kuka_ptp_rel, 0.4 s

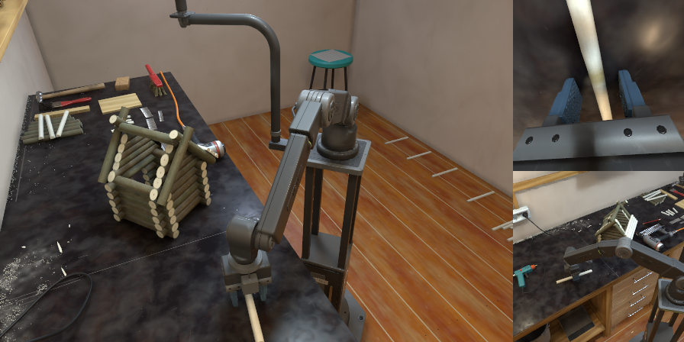R joints 2 61 60 0 60 -37, 581 -66 14, 0 0 -100, -57 82 0, 51. Camera 1061 175 701, -76 -33 -56, -38 93 -4

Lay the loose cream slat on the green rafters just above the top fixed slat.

PTP_REL {A1 -0.03, A2 0.07, A3 0.02, A4 0.00, A5 -0.09, A6 0.03}
GRIP(10.5)
